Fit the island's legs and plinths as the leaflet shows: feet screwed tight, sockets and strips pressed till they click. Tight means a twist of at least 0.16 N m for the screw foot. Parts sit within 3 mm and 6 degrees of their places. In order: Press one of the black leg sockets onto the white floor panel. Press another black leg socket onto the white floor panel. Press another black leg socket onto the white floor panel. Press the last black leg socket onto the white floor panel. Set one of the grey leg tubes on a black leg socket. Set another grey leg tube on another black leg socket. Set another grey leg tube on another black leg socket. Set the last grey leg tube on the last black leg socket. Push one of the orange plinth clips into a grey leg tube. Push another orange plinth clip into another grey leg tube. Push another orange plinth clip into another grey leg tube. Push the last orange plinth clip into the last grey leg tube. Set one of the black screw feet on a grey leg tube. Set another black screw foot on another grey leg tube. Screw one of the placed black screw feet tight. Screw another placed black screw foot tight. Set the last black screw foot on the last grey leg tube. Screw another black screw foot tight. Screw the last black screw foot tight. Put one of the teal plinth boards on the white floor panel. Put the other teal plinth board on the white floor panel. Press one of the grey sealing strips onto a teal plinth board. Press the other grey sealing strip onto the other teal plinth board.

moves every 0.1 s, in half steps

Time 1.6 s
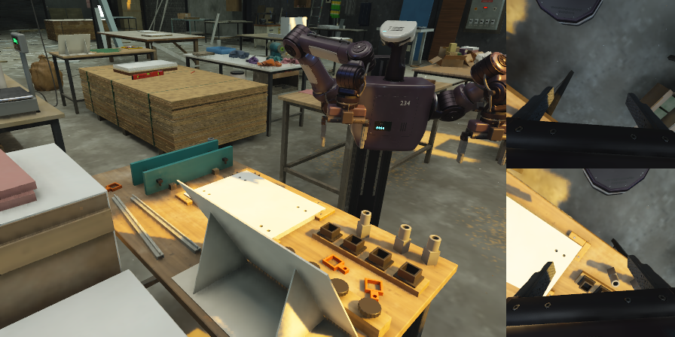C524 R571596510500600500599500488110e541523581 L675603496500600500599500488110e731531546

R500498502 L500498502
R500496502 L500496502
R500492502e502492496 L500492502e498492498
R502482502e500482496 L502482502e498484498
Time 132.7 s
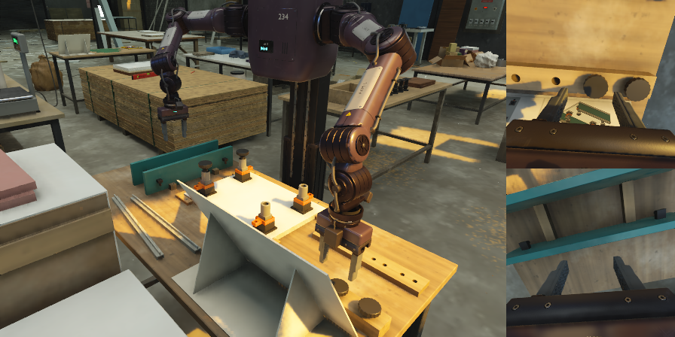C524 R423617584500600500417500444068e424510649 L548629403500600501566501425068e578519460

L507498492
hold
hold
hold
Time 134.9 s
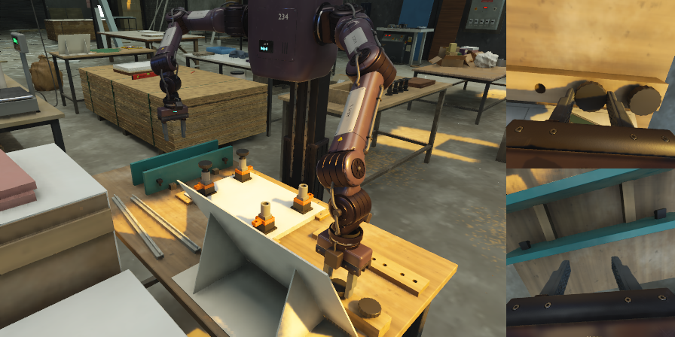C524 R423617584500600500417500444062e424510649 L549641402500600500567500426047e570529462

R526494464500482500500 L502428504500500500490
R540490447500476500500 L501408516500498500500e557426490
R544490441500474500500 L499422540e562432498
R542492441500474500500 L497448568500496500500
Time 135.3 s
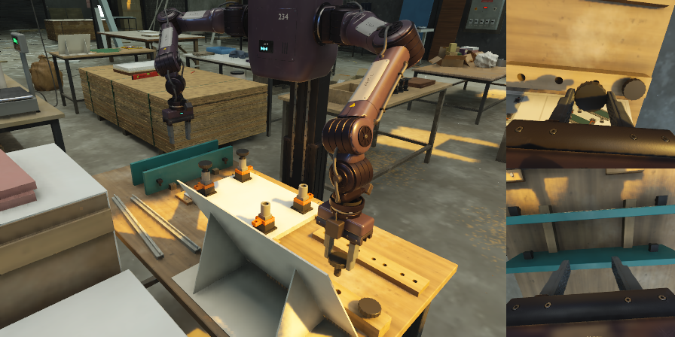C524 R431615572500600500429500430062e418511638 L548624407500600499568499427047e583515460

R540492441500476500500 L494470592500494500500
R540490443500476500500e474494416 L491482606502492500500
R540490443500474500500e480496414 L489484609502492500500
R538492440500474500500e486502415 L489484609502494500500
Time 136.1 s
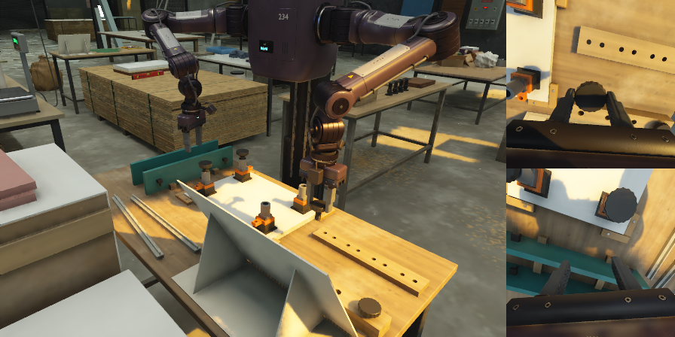C524 R448612545500600500461500408062e411510602 L544616454500600499576500435047e607510467

R540490443500474500500 L491486610502492500500
R538492442500476500500 L489486609500494500500
R540492443500476498500 L489486609500494500500
R535492450498478500500 L491486610502494500500e479500489
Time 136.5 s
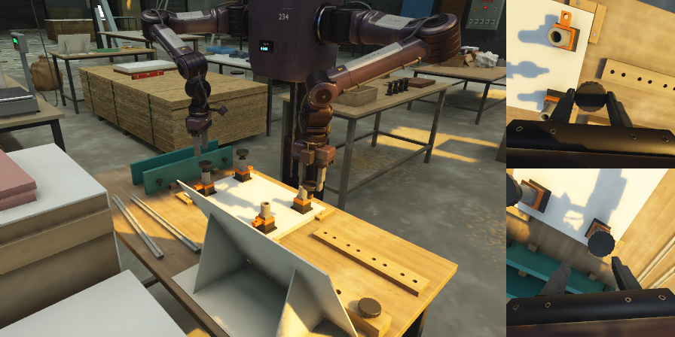C524 R457610531500600501479501402062e414511585 L542614478500600500579500439047e608511468

R527494462498482500500 L491486610502492500500
R516496477500488500500 L491488598500492500500
R507498492 L493492576
L495494548500498500500
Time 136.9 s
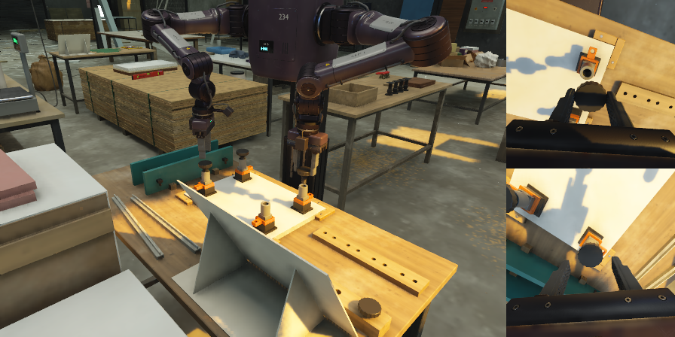C524 R460610527500600500486500401062e417511578 L540612496500600500582500443047e600512464

L499496522
hold
hold
hold
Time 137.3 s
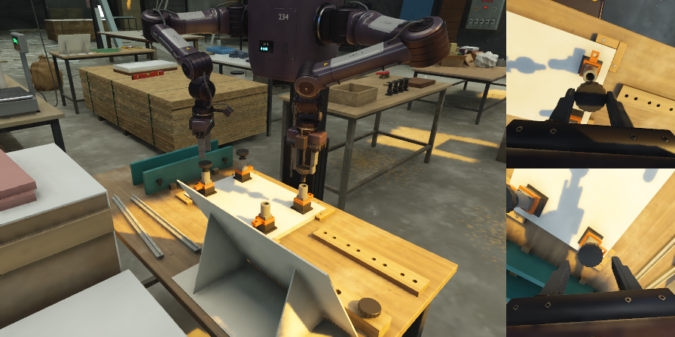C524 R460610527500600500486500401062e417511578 L540611497500600500582500443047e599513464

hold
hold
R498498506 L496498504
hold
R498500504
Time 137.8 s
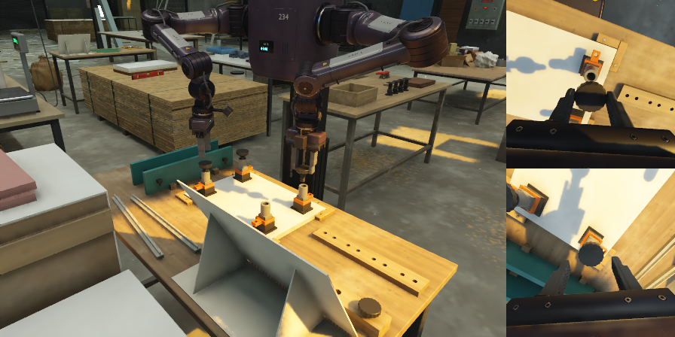C524 R460610527500600500486500401062e417510578 L540611497500600500582500443047e598513464

hold
L502500502
R502500502500498500500 L502502502
R500508502500488500500 L507510511
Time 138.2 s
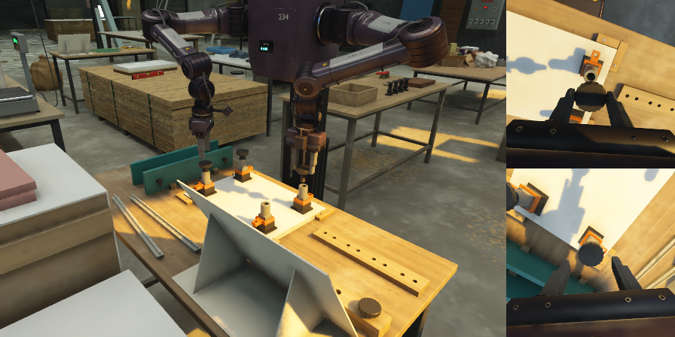C524 R460610527500600500488500401062e417511578 L540612498500600500582500443047e598513464

R500520502498478500500 L511520517
R500532502498474500500 L507526513
R500540502500476500500 L504530506
R500536502500484500500 L502530502
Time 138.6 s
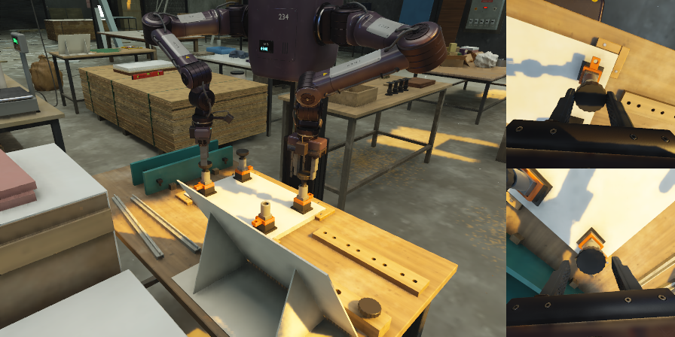C524 R459618527500600500506500400062e417513577 L542618500500600500582500443047e598516464

R500526502 L500526502
R500514504 L500514504
R500504504
hold
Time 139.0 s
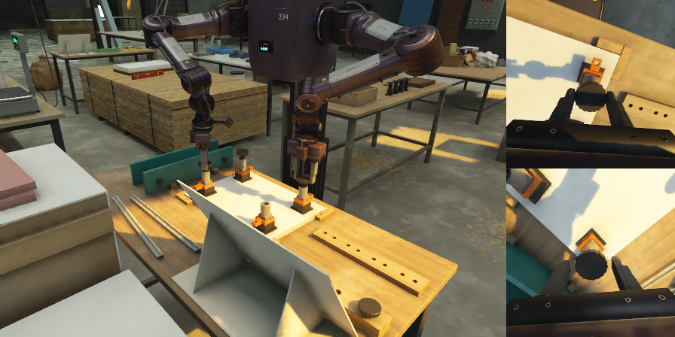C524 R459621527500600500507500400062e418515576 L541621500500600500582500443047e597517464

hold
hold
hold
R502498500
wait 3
R500498502500500500480
hold
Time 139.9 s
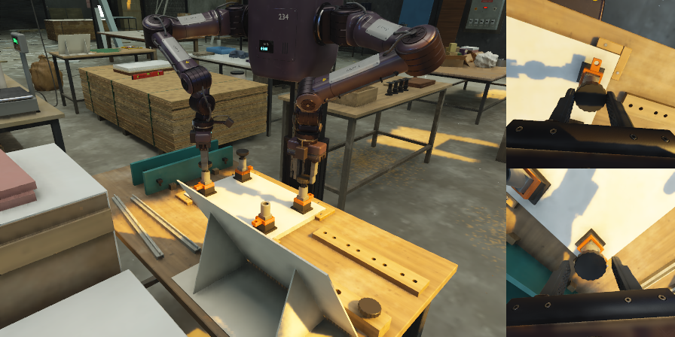C524 R460621527500600500507500400062e418515576 L541621500500600500582500443047e597517464

hold
hold
hold
hold
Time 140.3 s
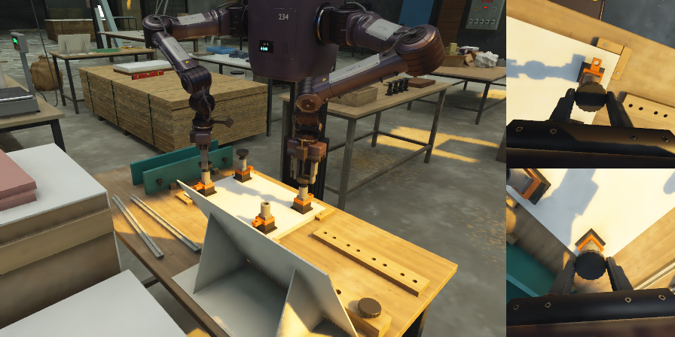C524 R460620527500600500507500400047e418515576 L541621500500600500582500443047e597517464

R502500502500526500493 L500502502500526500500e492494495
R502500502500574500504 L500502502500574500500
R500500502500606500500 L500502502500606500500
R500500502500614500500 L500502502500616500500
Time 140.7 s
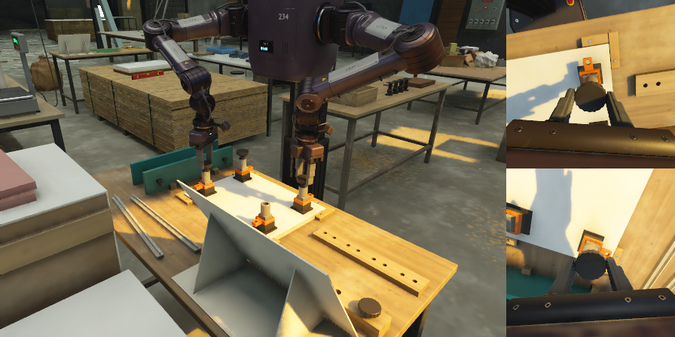C524 R460621527500600500450500413047e418519578 L541621500500600500537500407047e596516463

R500500502498616500500e499522512 L500502502500616500500
R500500502498616500500 L500502502500616500500
R500500502500616500500 L500502502500618500500
R500500502500616500500 L500502502500618500500e502508502
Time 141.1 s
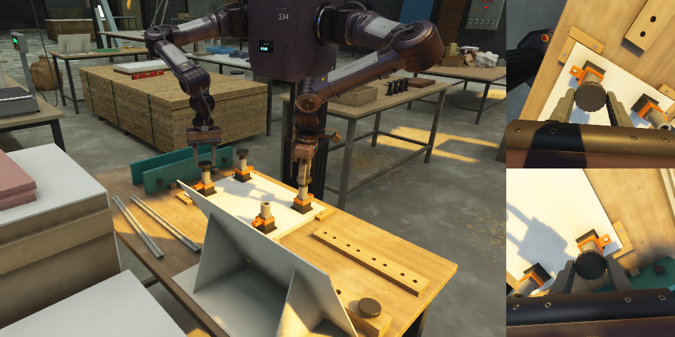C524 R459621527500600500401500484047e418524580 L541621500500600500451500413047e595515463

R500500502500616500500e501516508 L500502502500616500500
R502502502500616500500e500502500 L502502502500616500500
R502502502500616500500 L500502502500618500500
R502502502500614500500e500498498 L500502502500618500500e502508500
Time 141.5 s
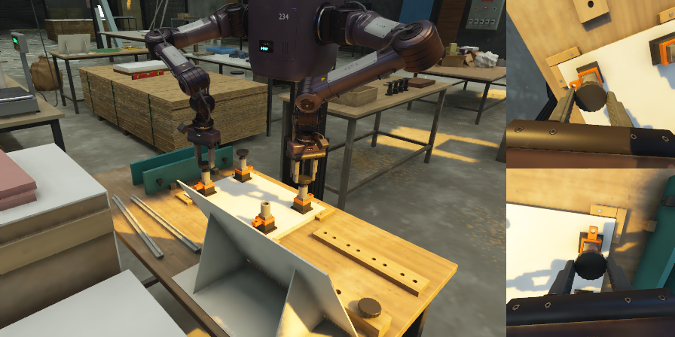C524 R459621527500600500425500566047e418526582 L541621500500600500402500482047e595515463

R502502502500616500500 L500502502500616500500
R502502502500616500500e500504502 L500502502500616502500
R502502502498616500500e500496500 L500502502500618502500e502502500
R502502502498616500500 L500502502500618500500
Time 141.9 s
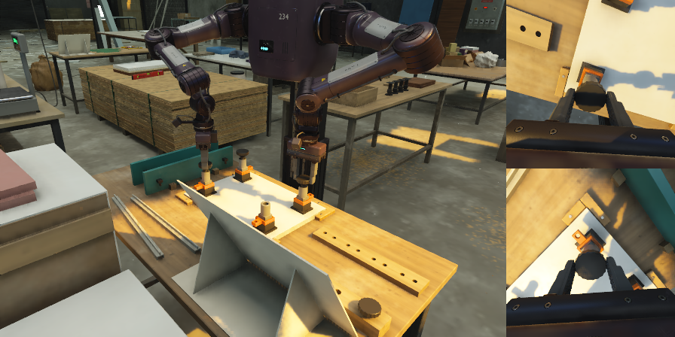C524 R460621527500600500504500600047e418526581 L541621500500600500424500565047e595516463

R502502502500616500500e500498498 L500502502500618500500
R500502502500616500500 L500502502500618500500
R500502502500614500500e500498498 L500502502500616500500e506510500
R502502502498616500500e500498498 L500502502500616500500
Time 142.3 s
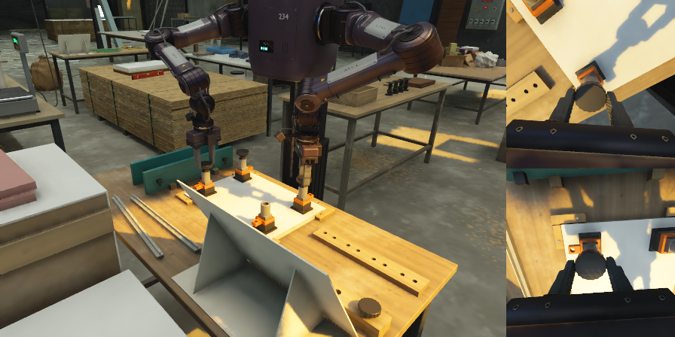C524 R460621527500600500580500560047e418526581 L541621500501600500502500600047e595516463

R502502502500616500500e500498498 L502502502500618502500
R500502502500616500500e500500498 L500502502500618500500e502502500
R500502502500616500500 L500502502500616500500
R500502502500616500500 L500502502500616500500
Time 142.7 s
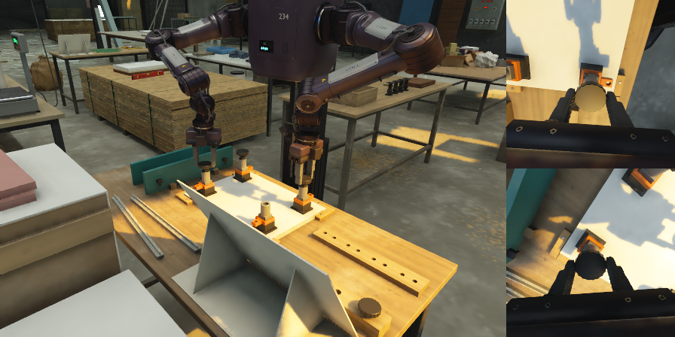C524 R460621527500600500597500476047e418527582 L541622500500600500579500562047e596516463

R500502502500608500500e504518506 L500502502500610500500
R500502502500594500500 L500502502500596500500
R502502502500564500500 L500502502500566500500
R502502502500528500500 L500502502500530500500
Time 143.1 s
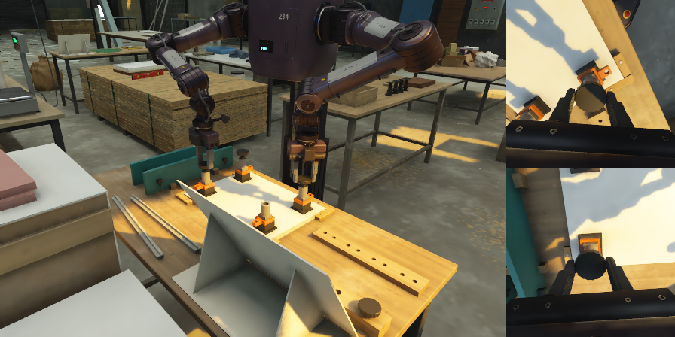C524 R460621527500600500567500426047e419530583 L541622500500600500600500506047e595515463

hold
R500502502500500500500
hold
R500502502500500500514 L502502502500502500514
R502502502500500500509 L502502502500502500509
L500502502500500500500
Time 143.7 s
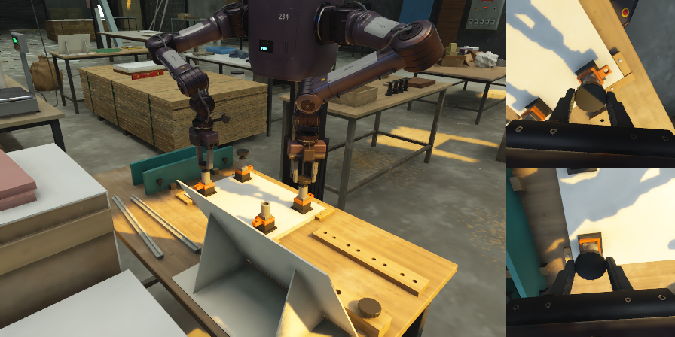C524 R460621527500600500565500424051e419531584 L541622500500600500600500504047e595515463

hold
hold
R500498502 L502498504
R500498502498472500500 L502498504500474500500
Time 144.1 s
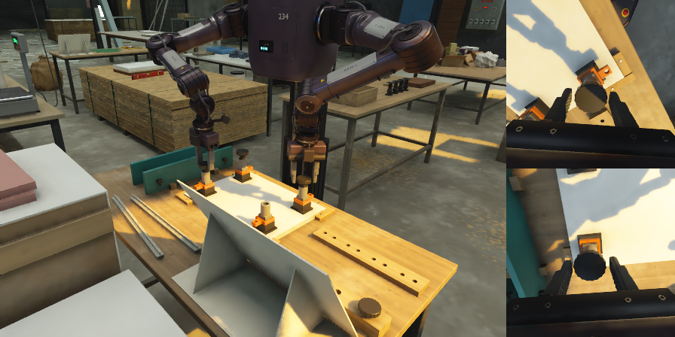C524 R460622527500600500566500425056e419531583 L541622500500600500600500505056e594515462

R500498504498428500500 L502498502500430500500
R500498504500398500500e497476486 L500498502500400500500
R500498502500388500500 L500500502500390500500
R502500500500386500500 L500500502500388500500e504508502
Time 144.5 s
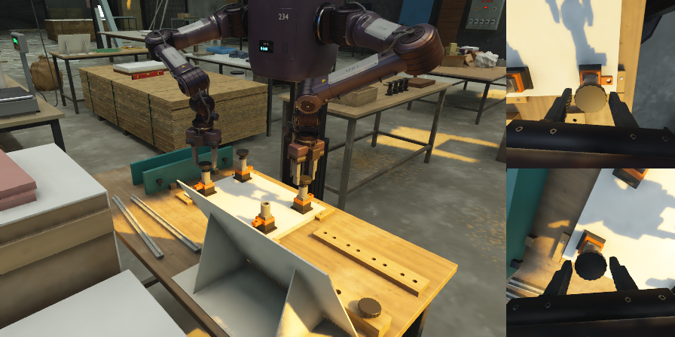C524 R459621527500600500599500483056e418527582 L541622500500600500575500566056e596517463

R502500502500386500500 L502498502498388500500
R500498502500388500500 L502498502498390500500
R500498504498388500500e499474486 L500500502500390500500e504504502
R502500502498388500500 L500500502500388500500
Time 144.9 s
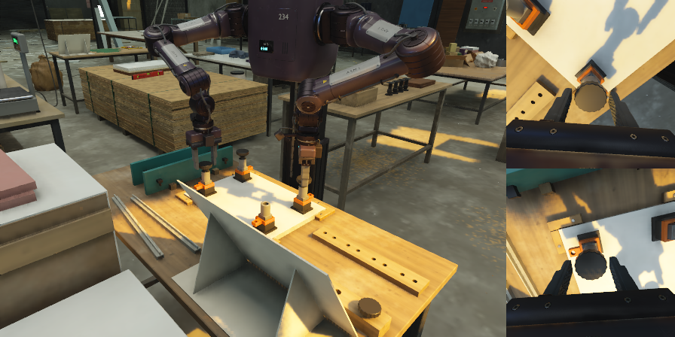C524 R460621527500600500577500564056e418522579 L542622500500600500500500600056e598519464

R500500502500388500500 L500498502500388500500
R500498502500386500500e501474486 L500498502500390500500
R500498502500386500500 L500500502498390500500
R500500504500388502500 L500500502498388500500
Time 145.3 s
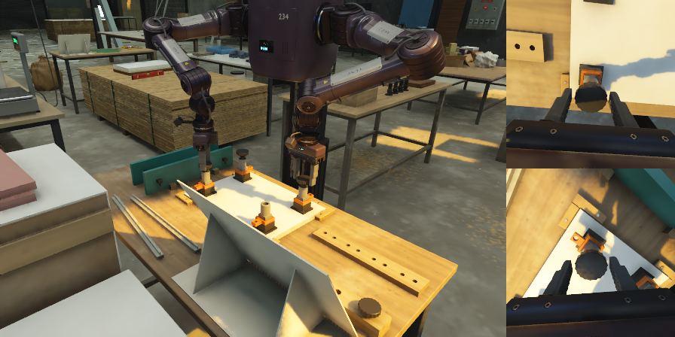C524 R460621527500600500500500600056e418516576 L542622500500600500425500566056e599521465

R500500502498388500500e505470482 L500498504500388500500e500504500
R500498502498386500500 L502498504500390500500
R500498502500386500500 L500500502500390500500
R502498502500388500500 L500500502500388500500
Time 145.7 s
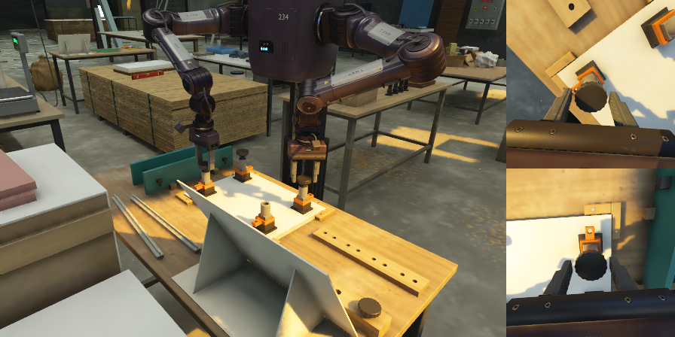C524 R460622527500600500424500565056e419510573 L541622500500600500401500487056e600522466

R500498502500388500500e505482488 L500498502500388500500e500504502
R500498502500388500500e505492492 L500498502500390500500
R500500504500388500500e498500500 L500500504500390500500
R500500504500388500500e500500498 L500500504500388500500
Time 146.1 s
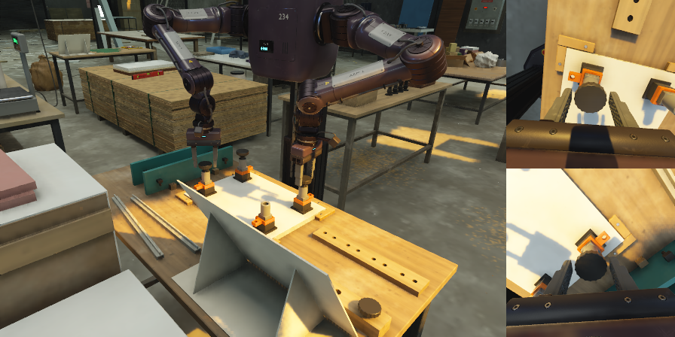C524 R460621527500600500401500485056e420508571 L542622500500600500444500417056e601523466

R500498502500388500500e498500500 L500498502500388500500
R500498502500386500500 L502498502500390500500
R500500502500386500500e500500498 L502500502500390500500
R502500502500388500500e496508504 L502500502500388500500
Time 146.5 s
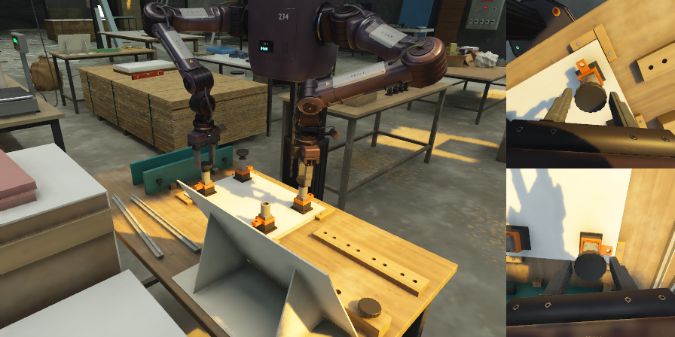C524 R460621527500600500448500415056e420507571 L542622500500600500526500403056e603524467

R500500504500388500500e498502500 L498498502500388500500
R500498502500400500500 L500498504500402500500
R500498502500422500500 L500498502500424500500
R500498502500452500500 L500500502500452500500
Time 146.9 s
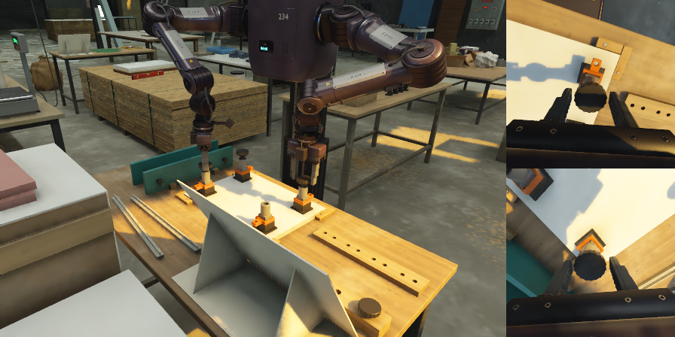C524 R460621527500600500519500402056e421505569 L541622500500600500584500445056e603525468

R502500502500480498500 L500500502500480500500
hold
R498498504500500500500
hold
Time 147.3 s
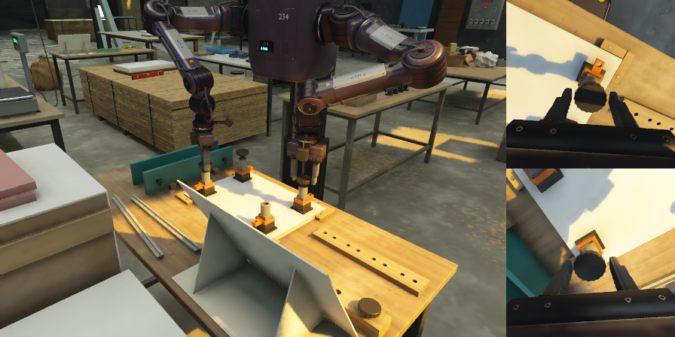C524 R460621527500600500528500404056e421504569 L541622500500600500588500453056e603526468

R500498502500500500486 L502498502500500500486
hold
hold
hold
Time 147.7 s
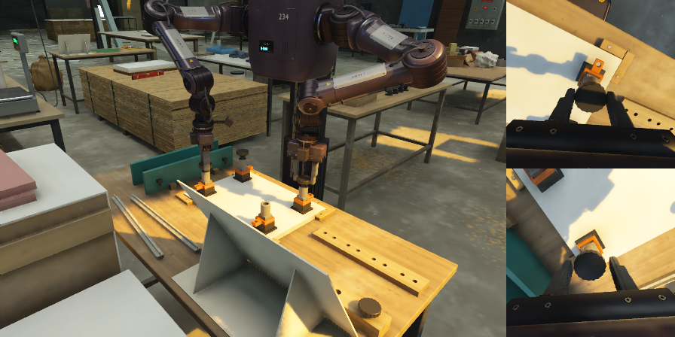C524 R460621527500600500528500404049e421504569 L542622500500600500588500453047e603525468

hold
R500500504
R500500504500528500500 L500500504500528500494
R500500502500574500493 L500500504500574500500e488492493
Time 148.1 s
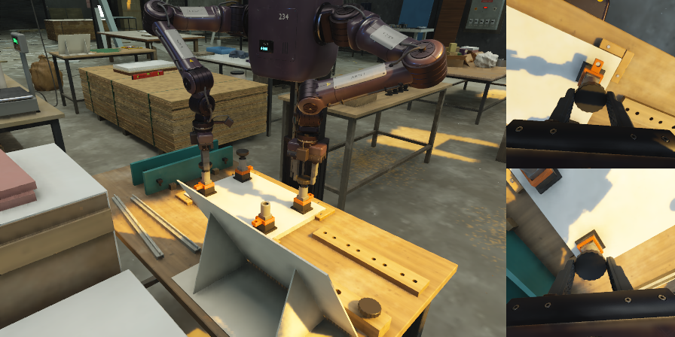C524 R460621527500600500520500402047e421505570 L542622500500600500584500446047e603526468

R500500502500604500504 L500500504500604500500
R500500502500614500500 L500500504500614500500
R500500504500616500500 L500500504500616500500
R500500504500616500500 L500500504500616500500
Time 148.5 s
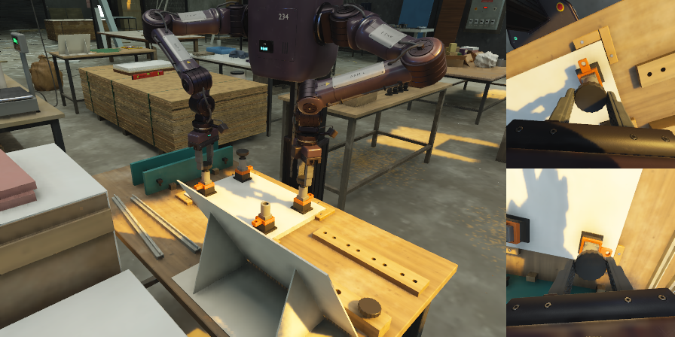C524 R459621527500600500440500420047e419512574 L541622500500600500516500401047e602524467

R500500504500616500500 L500500504500616498500e491494491
R500500502500616500500 L502500504500616498500
R500500502500616500500 L502500504500616500500
R502500504500616500500e499524510 L502500504500616500500
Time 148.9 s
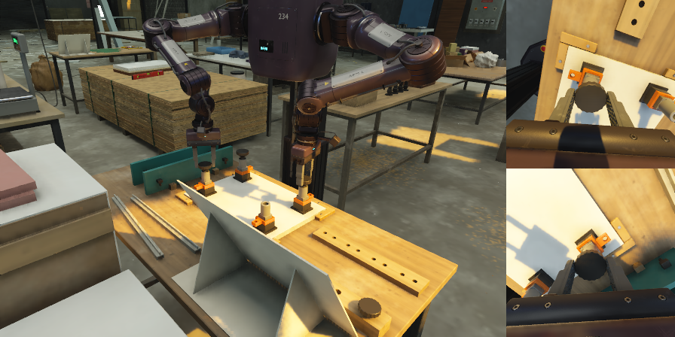C524 R459622527500600500400500496047e418519578 L541622500500600500434499425047e601523467

R502500504500616500500 L502500502500616498500e489492491
R502500502500616500500 L502500502500616498500
R500500502500616500500 L502500502500616498500
R500500502500616500500 L502500502500616498500
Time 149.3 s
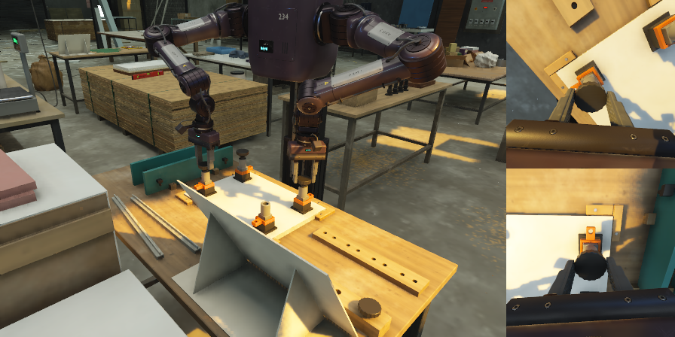C524 R459622527500600500434500575047e418524580 L541622500500600500400500504047e600522466

R502500502500616500500 L502500502500616500500e488488493
R502500502498616500500e502512506 L502500502500616500500
R502500502498616500500e500498500 L502500502498616498500
R500500502500614500500 L502500502498616500500
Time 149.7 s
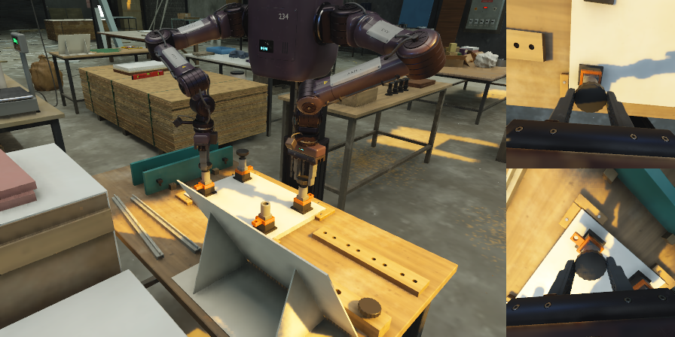C524 R459622527500600500516500599047e418527582 L541622500500600500440500580047e598519464

R500500502500614500500e500498496 L502500502500616500500
R502500502498616500500 L502500502500616500500
R502500502500616500500e500496496 L500500502500616500500
R500500502500616500500e500496496 L500500502500616498500
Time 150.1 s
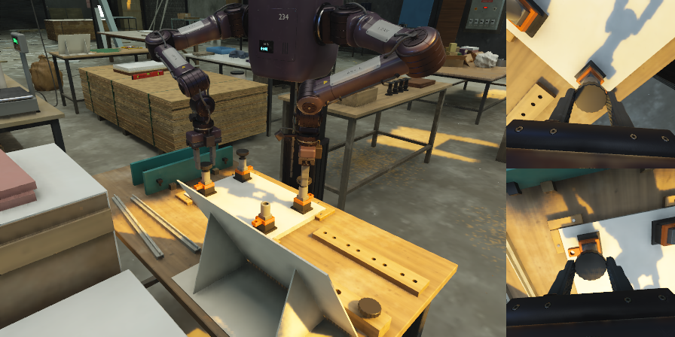C524 R460622527500600500587500550047e418527582 L542622500500600500524500597047e598518464

R500500502500616500500e500498498 L500500502500616500500
R500500502500616500500e500498498 L500500502500616500500
R500500502500608502500 L500500502500608500500
R500500502500594502500 L500500502500594500500
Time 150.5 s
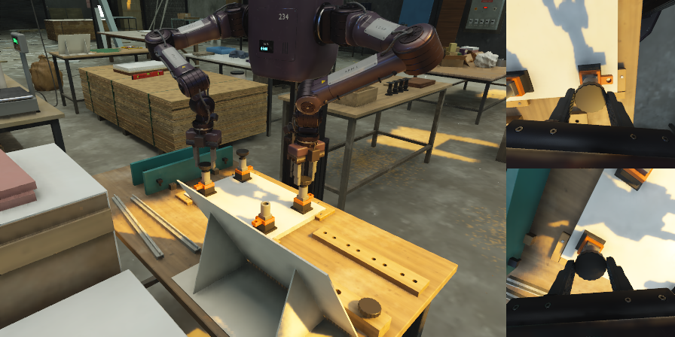C524 R460622527500600500594500467047e418528582 L542623500500600500590500545047e595517463

R500500502500566500500 L500500502500564500500
R500500502500530500500 L500498502500528500500
L500498502500508500500
hold
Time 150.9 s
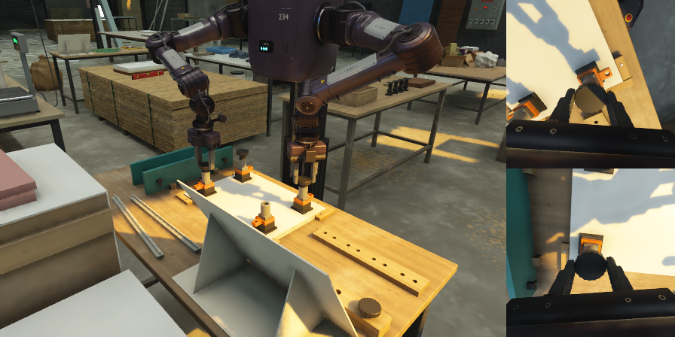C524 R460622527501600500580500440047e419530583 L542623500501600500599499516047e595516463

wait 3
R500500504
hold
hold
R500502504500500500514 L500498502500500502514
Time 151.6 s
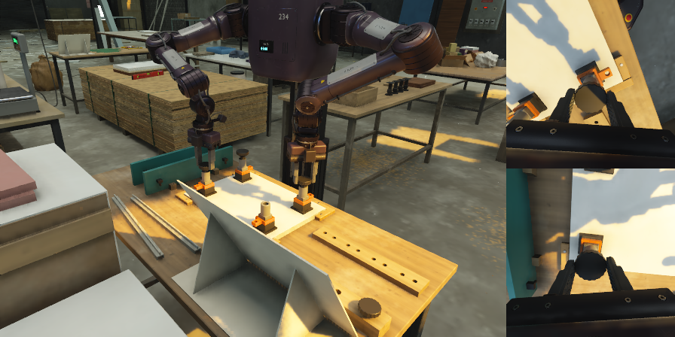C524 R460622527500600500580500441047e418530583 L542623500500600500599500516047e595516463

R500502504500500500509 L500500502500500502509
hold
hold
hold
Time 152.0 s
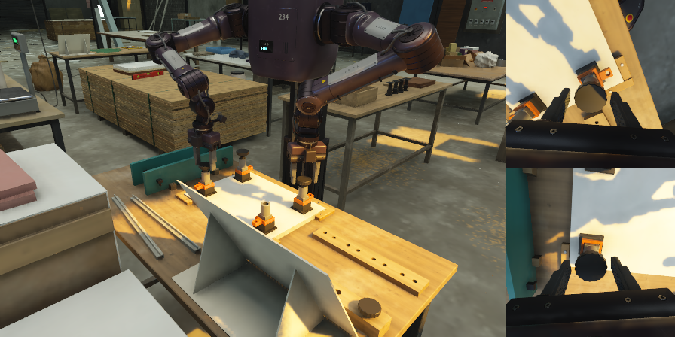C524 R460623527501600500580500441056e418530583 L541623500500600500599500516056e595516463

L502498504
L502498504
hold
R502498502500474502500 L500498502500474500500
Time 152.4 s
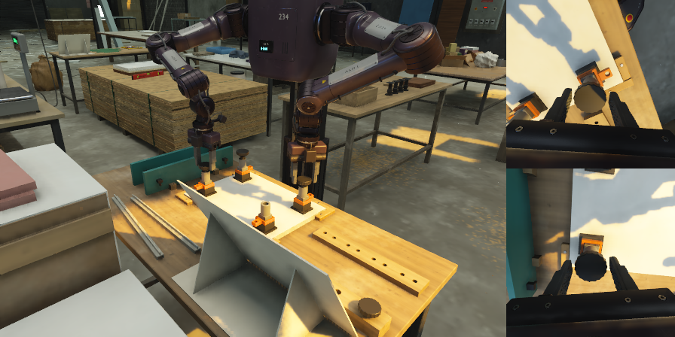C524 R460622527500600500582500443056e418530583 L542623500500600500598500519056e596516463

R500498502500426500500e499482488 L500498502500426500500e496502502
R500498502500394500500 L502500502500394500500
R500498502498386500500 L500500502500386500500
R500498502498384500500e499474486 L502498502500384500500
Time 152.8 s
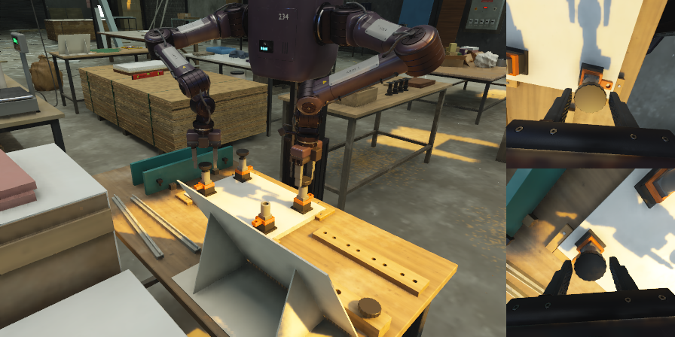C524 R460622527500600500598500517056e418526581 L541623500500600500556500583056e597517464

R500498502500384500500 L502498502500384500500
R500498502500384500500 L500500502500384500500
R500500502500384500500e501474484 L500500502500384500500e496504502
R500498502500384500500 L500498502500384500500
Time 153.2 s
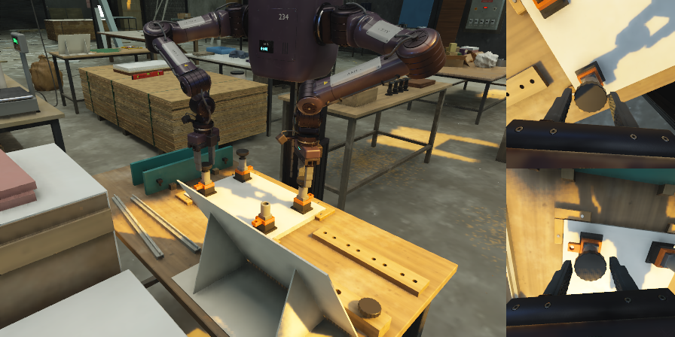C524 R460622527500600500549500587056e418520578 L542623500500600500471500596056e598519464

R500498502500386500500 L500498502500384500500
R500500502500386500500e505472480 L500500502500384498500
R502498502500384500500 L500498502500384500500
R500498502498384500500 L502498502500384500500
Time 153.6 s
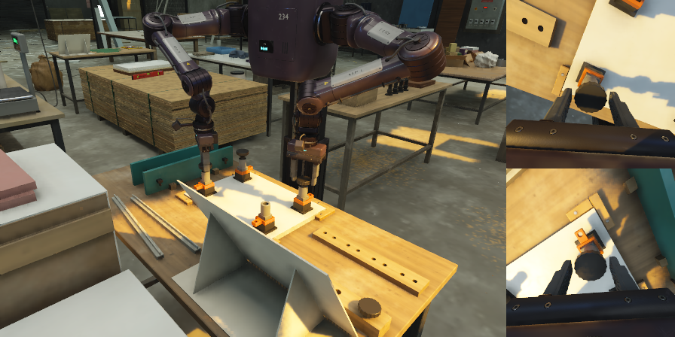C524 R459622527500600500463500593056e419514574 L542622500500600500407500538056e600521465

R500498502498384500500e507470482 L502500502500384500500
R500498502500384500500 L500500504500386500500e494504502
R500498502500384500500e503486492 L500498504500386500500
R500500502500384500500e498498500 L498498500500384500500
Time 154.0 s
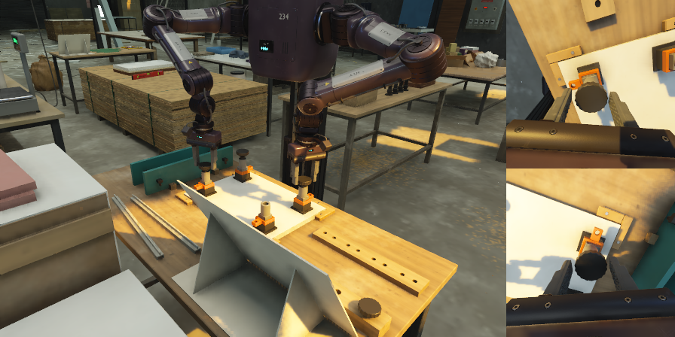C524 R460622527500600500405500530056e420508571 L542623500500600500412500453056e601522466

R500500504500386500500e500504500 L500500502500384498500
R500498502500386500500e500500498 L500498504500384498500
R500500502500384500500e498496498 L500498502500384500500
R500498502500384500500e498502502 L500498502500384500500
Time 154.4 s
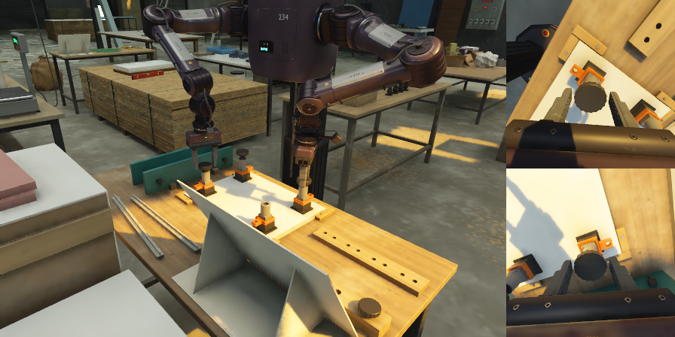C524 R459622527500600500416500445056e420508571 L541622500500600500481500402056e601524467

R500498502500384500500 L502500502500384500500
R500500504500384500500e500502500 L500500502500384500500
R500500502500384500500 L502500502500384500500
R500500504500392500500 L500498502500392500500
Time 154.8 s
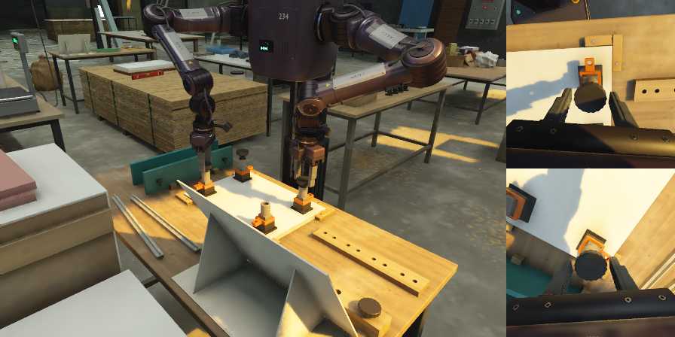C524 R459622527500600500489500401056e420507571 L542623500500600500564500423056e603525468

R500498502500408500500 L500498502500406500500
R502498502500436500500 L500498502500434500500
R500498502500470500500 L500500502500470500500
L500500504500492500500
